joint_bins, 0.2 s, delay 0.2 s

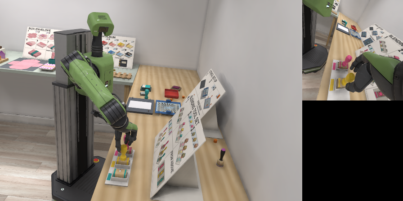R joints -43 133 64 82 66, 484 -423 104, -3 1 -100, 10 99 1, 43, tips 15 18 125, 24 75 125, 7 76 126, -10 42 63. Torso joints 514. Base. Camera 902 -1198 675, -35 85 -39, 90 42 10

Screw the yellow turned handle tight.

118 135 117 144 106 113 128 128 128 128 128 128 128 128 128 128 128 128 128 128 128 128
